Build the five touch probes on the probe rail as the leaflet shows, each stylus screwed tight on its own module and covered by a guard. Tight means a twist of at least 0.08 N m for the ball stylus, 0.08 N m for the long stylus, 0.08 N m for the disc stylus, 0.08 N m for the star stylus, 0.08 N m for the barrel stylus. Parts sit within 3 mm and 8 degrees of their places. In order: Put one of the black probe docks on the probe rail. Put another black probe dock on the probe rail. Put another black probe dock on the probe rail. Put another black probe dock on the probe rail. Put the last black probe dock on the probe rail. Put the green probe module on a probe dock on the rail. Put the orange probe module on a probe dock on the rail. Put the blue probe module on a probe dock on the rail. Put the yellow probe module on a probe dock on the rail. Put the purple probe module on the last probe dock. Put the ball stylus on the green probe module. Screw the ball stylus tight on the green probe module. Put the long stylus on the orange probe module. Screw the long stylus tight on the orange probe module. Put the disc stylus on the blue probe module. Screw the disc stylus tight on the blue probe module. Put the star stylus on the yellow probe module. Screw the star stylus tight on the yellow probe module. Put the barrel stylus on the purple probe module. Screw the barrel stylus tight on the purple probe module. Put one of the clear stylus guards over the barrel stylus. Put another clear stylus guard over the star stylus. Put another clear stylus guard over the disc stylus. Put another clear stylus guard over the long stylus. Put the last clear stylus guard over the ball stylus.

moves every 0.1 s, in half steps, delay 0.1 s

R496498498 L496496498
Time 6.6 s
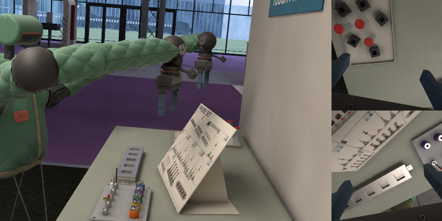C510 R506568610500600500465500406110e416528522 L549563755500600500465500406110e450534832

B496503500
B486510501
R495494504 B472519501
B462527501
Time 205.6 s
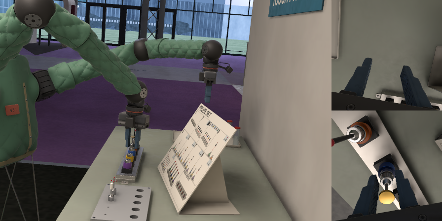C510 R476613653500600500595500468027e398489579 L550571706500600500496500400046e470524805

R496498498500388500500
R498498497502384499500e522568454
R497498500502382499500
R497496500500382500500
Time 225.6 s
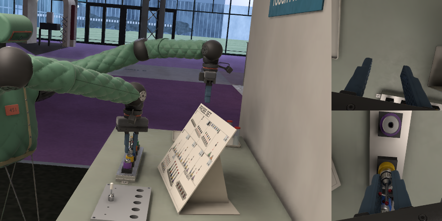C510 R476612634500600500401500483016e394531541 L550571706500600500496500400046e470524805

R497498500499618498500
R497498500500618500500e507474518
R498498497502618499500
R496498498502616499500e505472519
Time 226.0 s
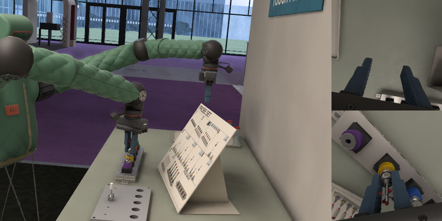C510 R475612634500600500422500562016e393524544 L550571706500600500496500400046e470525805

R497498500499616498500
R497498500499616498500
R497498500500616500500e507470525
R499498498502618499500
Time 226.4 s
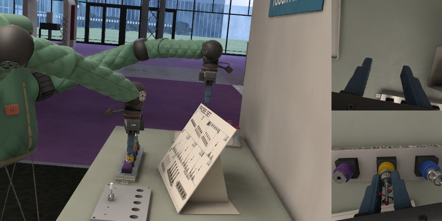C510 R475612634500600500495500600016e392516548 L550571706500600500496500400046e470524805

R497498500500616500500e506466531
R497498500500616500500
R497498500499614498500e509462537
R496498498500614500500
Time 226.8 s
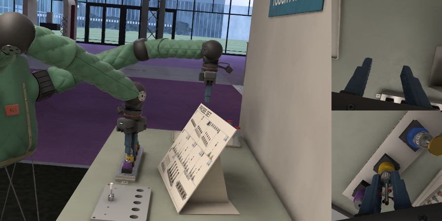C510 R475612634500600500571500570016e391507553 L550571706500600500496500400046e470525805

R497498500500616500500e509460544
R497498500500616500500
R497498500500608500500
R497498500500572500500
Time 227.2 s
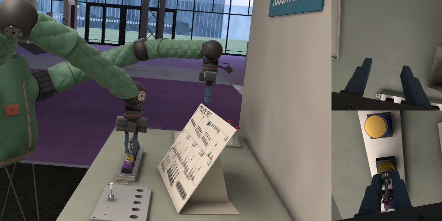C510 R475612634500600500600500496016e390497561 L550571706500600500496500400046e470524805

R497498500500528500500
R498498497
hold
hold
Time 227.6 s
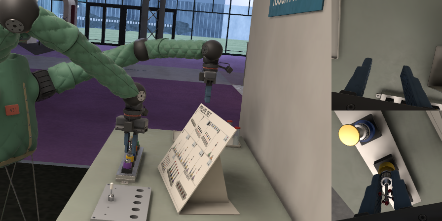C510 R475612634500600500597500475016e390493565 L550571706500600500496500400046e470524805

hold
R497498500500500500510
hold
hold
hold
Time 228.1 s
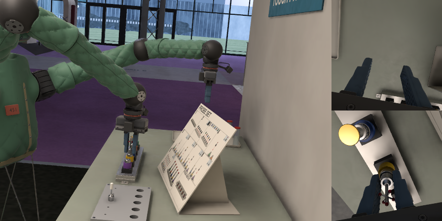C510 R475613634500600500597500475026e390493565 L550571706500600500496500400046e470524805

R497498500500478500500
R497496500500438500500
R498498497500408500500e517550466
R498498497500398500500
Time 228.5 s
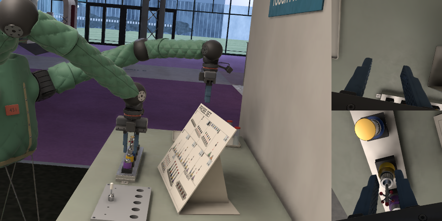C510 R475612634500600500600500503026e390496562 L550571707500600500496500400046e470524805

R497496500500396500500
R497498500500396500500
R497498500500396500500e516554472
R497498500500396500500
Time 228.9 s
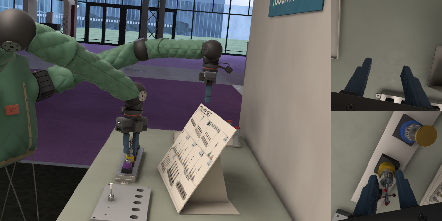C510 R475612634500600500572500570026e391505554 L550571706500600500496500400046e470524805

R497498500500396500500
R497498500500394500500e514548479
R499498498500394500500
R497498500500396500500e513544484
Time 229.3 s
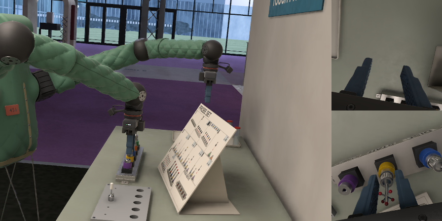C510 R475613634500600499504501600026e392514549 L550571706500600500496500400046e470524805

R497496500500396500500
R497496500500394500500e513544484
R497498500500396500500
R497498500500396500500e513538490
